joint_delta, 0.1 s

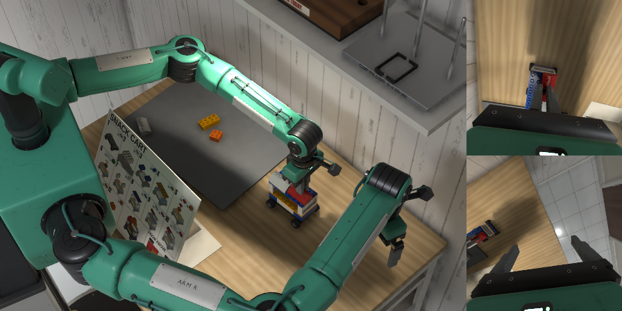R joints 97 55 -93 83 -87 92 -152, 655 -413 320, 0 0 -100, 0 -100 0, 110. L joints 83 -2 -101 62 88 -78 -6, 645 -99 144, 0 1 -100, -94 -33 0, 9. Torso joints 727. Base. Camera 116 -1002 1580, 22 59 -78, 90 -42 -6

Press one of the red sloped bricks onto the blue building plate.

L500502500503500500501491 B500500500
